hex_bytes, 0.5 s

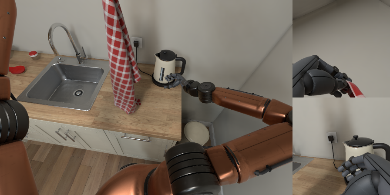R 107 526 509, -83 53 17, 15 -8 99, 50, tips 13 8 104, 17 71 105, 3 71 105, -11 71 102. L -126 48 510, 57 51 64, -21 85 -49, 0, tips 13 -41 104, 19 -45 106, 3 -37 104, -10 -38 103. Head -36 52. Camera 752, 0 79 61, 100 0 0

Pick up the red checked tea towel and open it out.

800800800800800800602800800800800800800800800800800800800800800800800800800FE4800800800800800800800800800800800800800800
